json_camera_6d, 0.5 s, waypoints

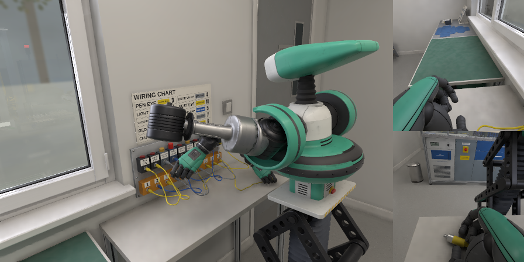R 434 286 1401, 53 74 40, 35 24 -90, 12, tips 17 28 106, 18 65 107, 6 44 74, -10 40 66, -21 39 59. L -73 172 954, -40 76 52, 56 -25 79, 14, tips 17 -26 106, 18 -68 108, 7 -44 75, -10 -40 66, -22 -39 59. Base. Camera 666, -5 -96 -27
{"right": {"position": [0.434, 0.286, 1.401], "rotation": [0.767, -0.626, 0.137, 0.354, 0.236, -0.905], "gripper": 0.012, "thumb": [0.017, 0.028, 0.106], "index": [0.018, 0.065, 0.107], "middle": [0.006, 0.044, 0.074], "ring": [-0.010, 0.040, 0.066], "little": [-0.021, 0.039, 0.059]}, "left": {"position": [-0.073, 0.172, 0.954], "rotation": [-0.728, -0.605, 0.323, 0.557, -0.248, 0.792], "gripper": 0.014, "thumb": [0.017, -0.026, 0.106], "index": [0.018, -0.068, 0.108], "middle": [0.007, -0.044, 0.075], "ring": [-0.010, -0.040, 0.066], "little": [-0.022, -0.039, 0.059]}, "base": [0.000, 0.000, 0.000]}

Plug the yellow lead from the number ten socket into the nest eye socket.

{"right": {"position": [0.434, 0.286, 1.401], "rotation": [0.767, -0.627, 0.137, 0.354, 0.236, -0.905], "gripper": 0.004, "thumb": [0.017, 0.033, 0.106], "index": [0.018, 0.059, 0.108], "middle": [0.006, 0.044, 0.074], "ring": [-0.010, 0.040, 0.066], "little": [-0.022, 0.039, 0.059]}, "left": {"position": [-0.073, 0.172, 0.954], "rotation": [-0.728, -0.605, 0.323, 0.557, -0.248, 0.793], "gripper": 0.014, "thumb": [0.017, -0.027, 0.106], "index": [0.018, -0.068, 0.108], "middle": [0.006, -0.044, 0.075], "ring": [-0.010, -0.040, 0.066], "little": [-0.021, -0.039, 0.059]}, "base": [0.000, 0.000, 0.000]}
